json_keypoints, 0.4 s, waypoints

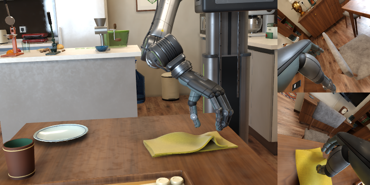R 672 -288 68, 2 3 -100, 46 89 3, 51, tips 18 21 148, 25 89 149, 5 90 149, -15 91 145, -33 93 130. L 728 266 197, 0 0 -100, -100 0 0, 114, tips 18 13 147, 25 -124 148, 5 -124 149, -15 -125 145, -33 -123 122. Camera 1608 -524 368, -98 4 -21, 5 100 -4
{"right": {"points": [669.8, -291.1, 188.4, 656.1, -319.4, 67.3, 688.5, -256.7, 69.6], "thumb": [18.1, 21.3, 147.8], "index": [25.0, 89.2, 149.0], "middle": [4.6, 90.2, 149.4], "ring": [-14.7, 90.6, 144.9], "little": [-33.2, 92.7, 129.8]}, "left": {"points": [728.6, 266.0, 317.4, 661.3, 266.1, 197.5, 795.5, 266.1, 197.3], "thumb": [17.9, 12.6, 147.0], "index": [25.1, -124.1, 148.4], "middle": [4.7, -124.5, 149.1], "ring": [-14.9, -125.3, 144.7], "little": [-33.4, -123.0, 122.4]}}

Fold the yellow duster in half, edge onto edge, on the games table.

{"right": {"points": [671.8, -291.9, 156.4, 662.2, -322.2, 35.3, 684.9, -254.3, 37.7], "thumb": [18.2, 21.7, 148.0], "index": [24.9, 89.2, 149.7], "middle": [4.6, 90.2, 149.3], "ring": [-15.1, 90.4, 144.2], "little": [-33.1, 92.7, 129.7]}, "left": {"points": [728.5, 265.9, 317.3, 661.3, 265.9, 197.3, 795.5, 266.0, 197.2]}}
